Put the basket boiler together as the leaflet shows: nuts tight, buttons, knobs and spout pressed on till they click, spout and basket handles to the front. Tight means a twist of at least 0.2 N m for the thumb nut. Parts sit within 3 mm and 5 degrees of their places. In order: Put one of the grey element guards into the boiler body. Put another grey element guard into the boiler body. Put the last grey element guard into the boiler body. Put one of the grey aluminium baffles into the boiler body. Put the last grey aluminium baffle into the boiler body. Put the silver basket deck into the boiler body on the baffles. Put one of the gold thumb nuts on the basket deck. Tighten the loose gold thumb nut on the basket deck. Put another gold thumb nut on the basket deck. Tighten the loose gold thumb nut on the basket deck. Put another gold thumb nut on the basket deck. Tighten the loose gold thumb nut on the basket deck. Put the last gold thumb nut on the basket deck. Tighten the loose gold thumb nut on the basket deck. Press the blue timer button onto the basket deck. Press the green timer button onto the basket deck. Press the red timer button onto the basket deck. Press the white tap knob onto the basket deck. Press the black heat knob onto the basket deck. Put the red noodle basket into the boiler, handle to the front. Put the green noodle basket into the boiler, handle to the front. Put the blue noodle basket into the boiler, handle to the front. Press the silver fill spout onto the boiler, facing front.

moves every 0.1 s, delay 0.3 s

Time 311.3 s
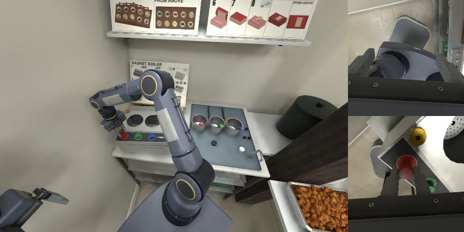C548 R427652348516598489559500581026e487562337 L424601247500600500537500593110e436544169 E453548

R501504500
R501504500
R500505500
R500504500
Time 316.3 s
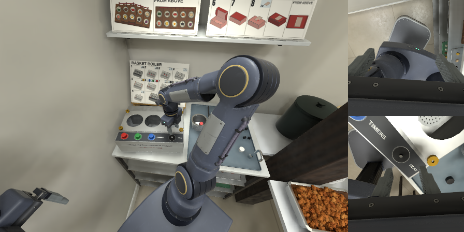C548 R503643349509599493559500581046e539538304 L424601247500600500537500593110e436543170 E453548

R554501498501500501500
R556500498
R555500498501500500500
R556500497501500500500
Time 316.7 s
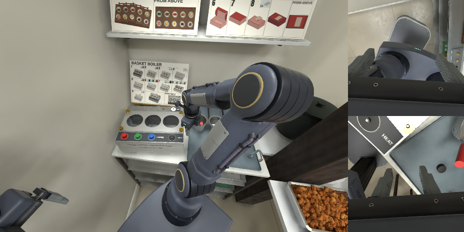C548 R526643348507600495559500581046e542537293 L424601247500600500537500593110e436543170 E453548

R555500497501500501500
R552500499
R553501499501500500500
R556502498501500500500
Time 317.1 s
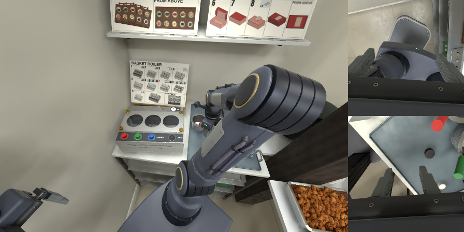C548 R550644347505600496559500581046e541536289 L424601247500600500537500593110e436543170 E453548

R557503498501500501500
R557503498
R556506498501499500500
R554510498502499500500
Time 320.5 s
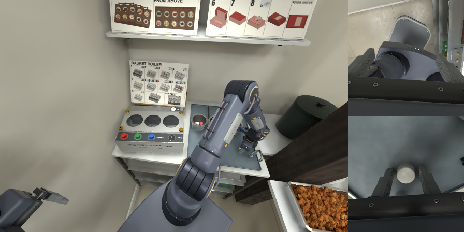C548 R610691347500600500559500581046e560572341 L424601247500600500537500593110e435543170 E453548

R499499499500500500466
hold
hold
hold
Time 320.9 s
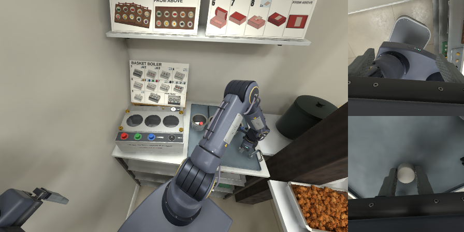C548 R610691347500600500559500581031e560572341 L424601247500600500537500593110e435543170 E453548

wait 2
R500486500
R501470500e488483495
R501457499e483476491
R499451499
R499447499
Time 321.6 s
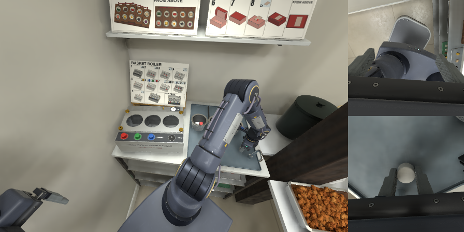C548 R610687347500600500559500581031e559571340 L424601247500600500537500593110e435543169 E453548

R497446499
R492447502
R485450507
R474458514
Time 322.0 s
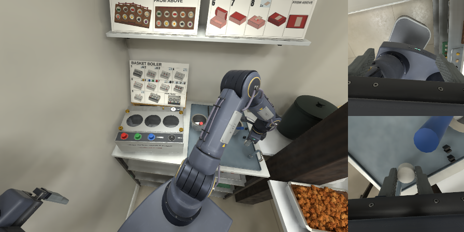C548 R610669347500600500559500581031e552560334 L424601247500600500537500593110e435543170 E453548

R465468520
R458479523
R454486524
R452489525
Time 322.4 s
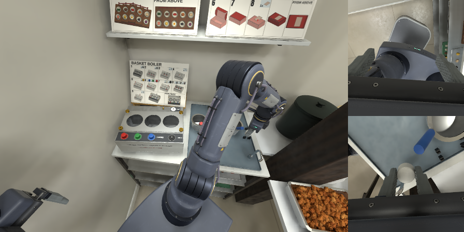C548 R602647351500600500559500581031e544548324 L424601247500600500537500593110e435543170 E453548

R454490523
R455491524
R455491525
R453491525
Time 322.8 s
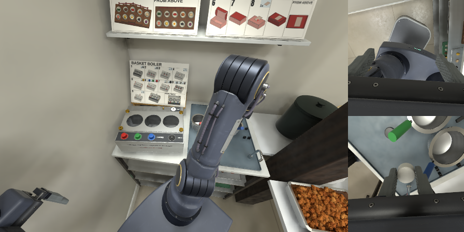C548 R583641362500600500559500581031e538541313 L424601247500600500537500593110e436543170 E453548

R453492524
R453494524
R453495527
R454494527
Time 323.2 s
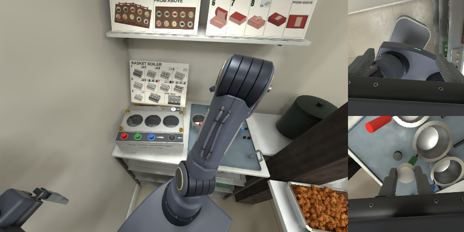C548 R566638370500600500559500581031e537539309 L424601247500600500537500593110e436543170 E453548

R452492528
R453492527
R453493526
R455494525
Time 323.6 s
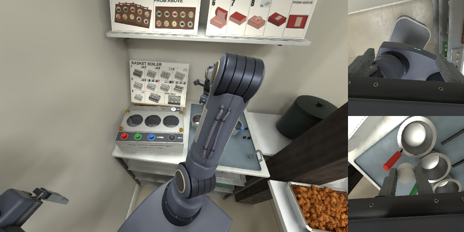C548 R543635383500600500559500581031e535540313 L424601247500600500537500593110e436543169 E453548

R455495525
R455498524
R455503523e475512523
R457513523
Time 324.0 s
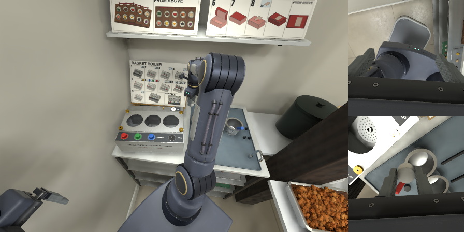C548 R523632394500600500559500581031e529543321 L424601247500600500537500593110e436543169 E453548

R462522522
R472531515
R484534507
R493532501
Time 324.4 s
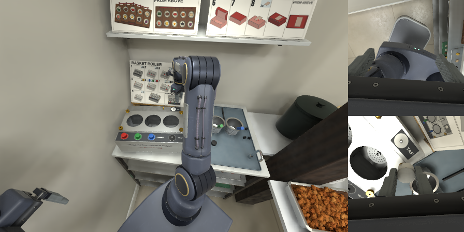C548 R505636404500600500559500581031e519548330 L424601247500600500537500593110e436543169 E453548

R497526499
R499515498
hold
R501499498
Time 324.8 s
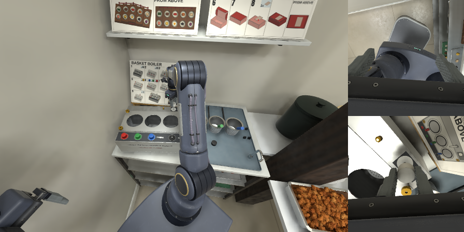C548 R498650407500600500559500581031e513555338 L424601247500600500537500593110e436544169 E453548

hold
hold
hold
hold
R501499499
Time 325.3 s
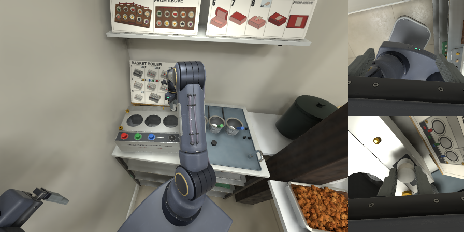C548 R498652406500600500559500581031e512556339 L424601247500600500537500593110e436544169 E453548

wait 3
R500500498
hold
R499502498
R499504499
R500505500
R501504500
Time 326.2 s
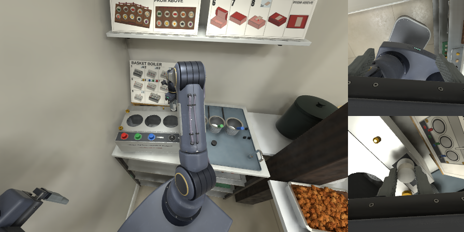C548 R498653406500600500559500581031e512556339 L424601247500600500537500593110e436544169 E453548

R501504499
R501505498
R500506499
R500505499
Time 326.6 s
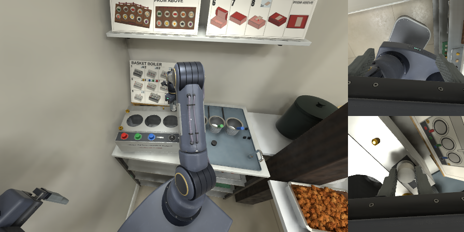C548 R498654406500600500559500581031e512556340 L424601247500600500537500593110e436544169 E453548

R500503499
hold
R500502499
hold
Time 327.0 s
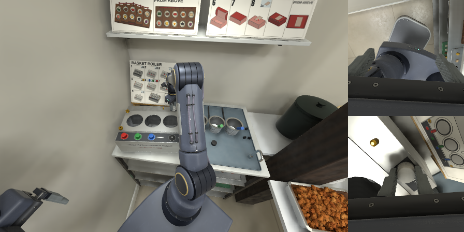C548 R498657406500600500559500581031e511557341 L424601247500600500537500593110e436543169 E453548

hold
R500499499
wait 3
R500499499500500500514
R500499499500500500512
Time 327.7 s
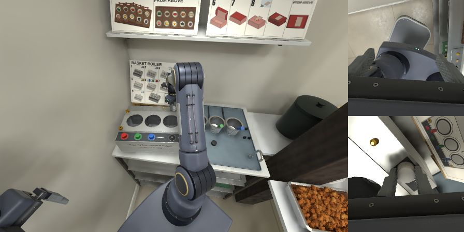C548 R498657406500600500559500581031e511557341 L424601247500600500537500593110e436543169 E453548

hold
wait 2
R501499499
hold
hold
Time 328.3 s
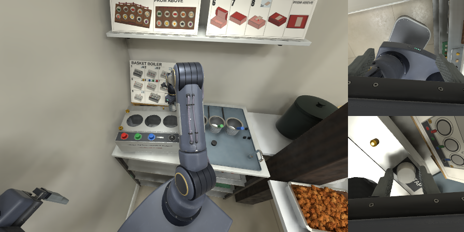C548 R498657406500600500559500581045e511557341 L424601247500600500537500593110e436543169 E453548

R501487499500499500500
R502473497500497500500
R508463492499492499500
R516462486498487497507
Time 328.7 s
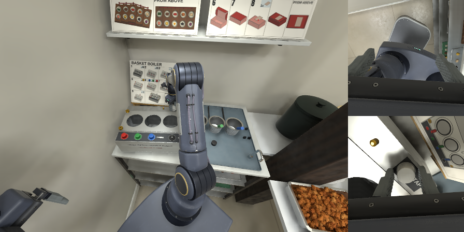C548 R498657406500600500559500581043e511557341 L424601247500600500537500593110e436543169 E453548

R526469477498485496500
R534479469498485496500
R538492465498487497500
R539501465499489497500
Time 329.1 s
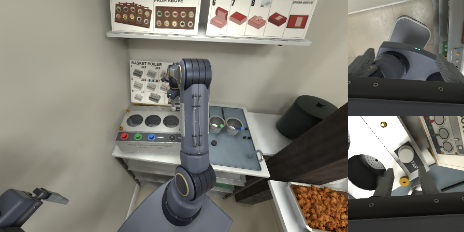C548 R503642403503600499547500588043e515552335 L424601247500600500537500593110e436544169 E453548

R541507465499489497500
R540509465499489497500
R541509465499489497500
R541507465499489497500
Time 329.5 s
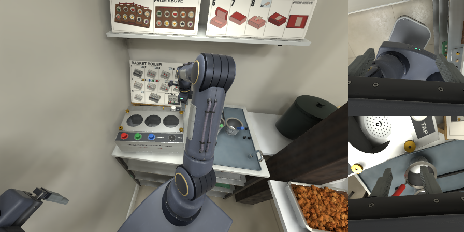C548 R519640389508600498530499595050e525544324 L424601247500600500537500593110e436543170 E453548

R539507465499490498500
R538508465499490498500
R538512467500490497500
R537517471500489497500
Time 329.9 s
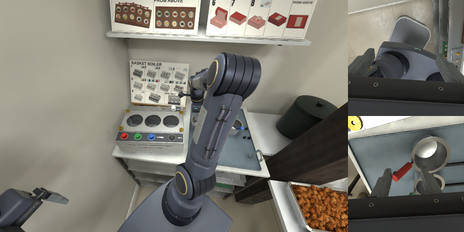C548 R536644375512599499514500599050e533540314 L424601247500600500537500593110e436543170 E453548

R537525474500488496500
R533531479500487496500
R528540486500487496500
R522545493500488497500
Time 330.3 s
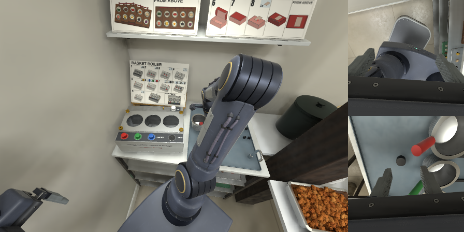C548 R552650362515599501498500600050e538538306 L424601247500600500537500593110e436543170 E453548

R515544498500492498500
R510540499
R506531500
R504523500
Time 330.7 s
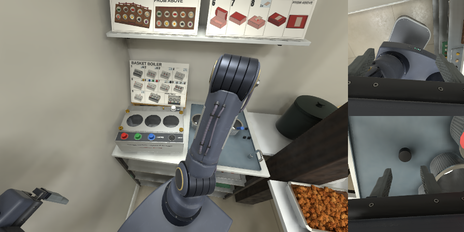C548 R563668358520598504480500598050e535542316 L424601247500600500537500593110e436543170 E453548

R502512500
hold
hold
hold
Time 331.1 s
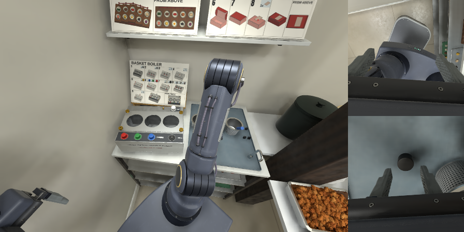C548 R566680358520598504479500598050e535550331 L424601247500600500537500593110e436543169 E453548

R501511498
R503522498
R504526499
R504520501
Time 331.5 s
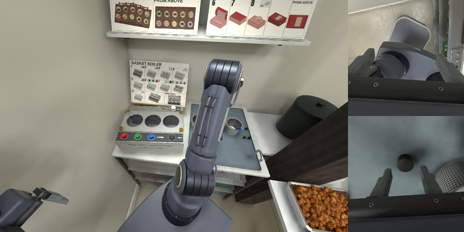C548 R566681358520598504479500598050e536551332 L424601247500600500537500593110e436543170 E453548

R502512500
hold
hold
R500499499501500500460
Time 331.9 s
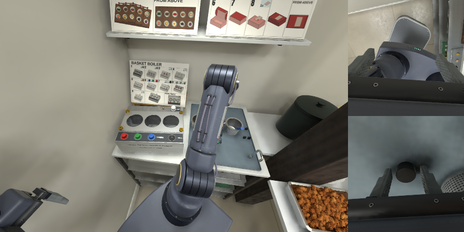C548 R567691358520598504479500598050e538558339 L424601247500600500537500593110e436543169 E453548

R500499499500500500460
R500499499500500500460
hold
hold
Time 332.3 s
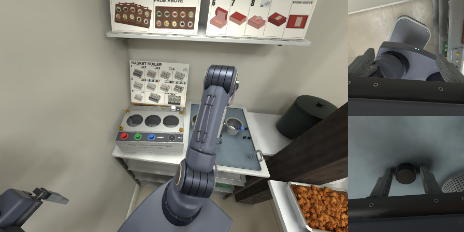C548 R567691358520598505479500598050e538559340 L424601247500600500537500593110e436543170 E453548

R500499499500500500460
hold
hold
hold
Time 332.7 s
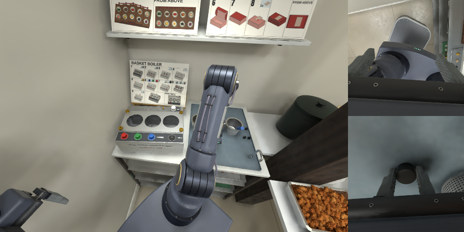C548 R567691358520598505479500598035e538559340 L424601247500600500537500593110e436543170 E453548

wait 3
R497487499
R494474498
R493466496
R493462496
R490460497
R486460498
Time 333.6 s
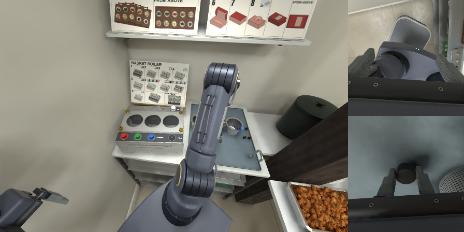C548 R566686358520598505479500598034e536555336 L424601247500600500537500593110e436543169 E453548

R476462498
R466464496
R460467494
R457471492
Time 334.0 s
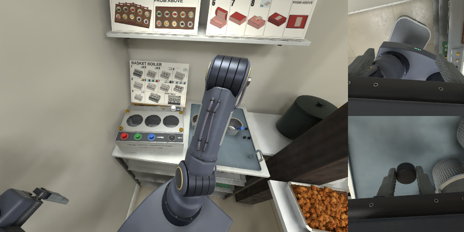C548 R562670357520598505479500598034e534543320 L424601247500600500537500593110e436543170 E453548

R456476493
R453480495
R451483495
R450484493
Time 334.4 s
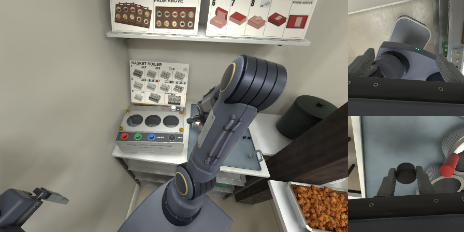C548 R546656354520598505479500598034e540538302 L424601247500600500537500593110e436543170 E453548

R450483493
R450483493
R450488494
R451495494
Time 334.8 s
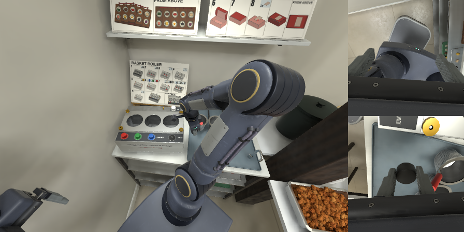C548 R526648352521598505479500598034e543538299 L424601247500600500537500593110e436543170 E453548

R459508493
R471520493
R485525496
R495523498
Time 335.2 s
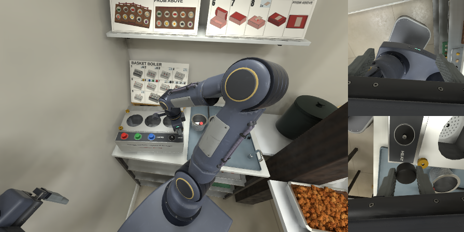C548 R505643349521598505479500598034e539538304 L424601247500600500537500593110e436543170 E453548

R500514499
hold
hold
hold
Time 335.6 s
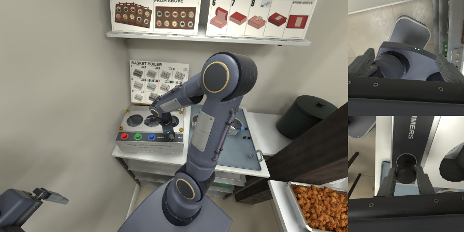C548 R497651347521598504479500598034e530539312 L424601247500600500537500593110e436543170 E453548

R501500500
hold
R500501500
R500503499
R500505499
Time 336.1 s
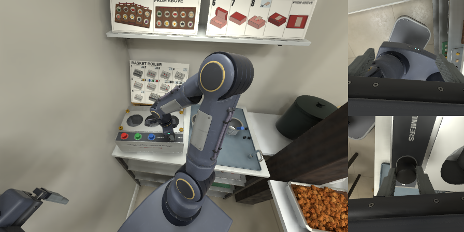C548 R497653347520598504479500598034e529539313 L424601247500600500537500593110e436543170 E453548

R501505499
R501505499
R500505499
R500505499
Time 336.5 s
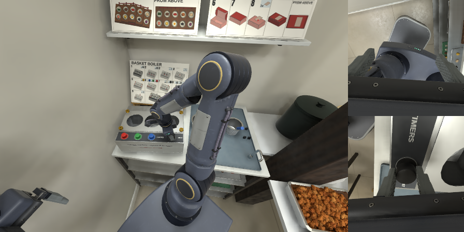C548 R497655347520598504479500598034e528539313 L424601247500600500537500593110e436543170 E453548

R500505499
R500504499
hold
R500499499
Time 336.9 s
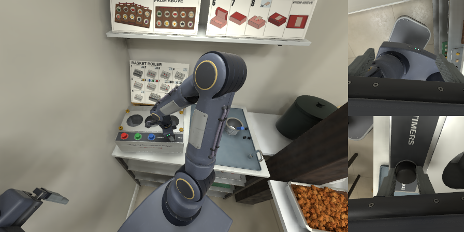C548 R497657347520598505479500598034e526540315 L424601247500600500537500593110e436543170 E453548

hold
hold
hold
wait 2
R500499499500500500514
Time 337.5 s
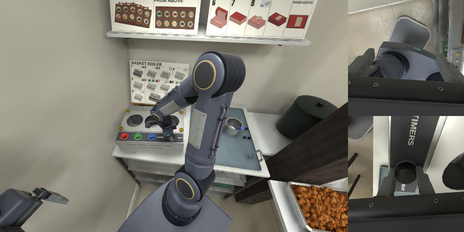C548 R497657347520598504479500598034e526540315 L424601247500600500537500593110e436543170 E453548

R500500498500500500513
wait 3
R501499500
hold
hold
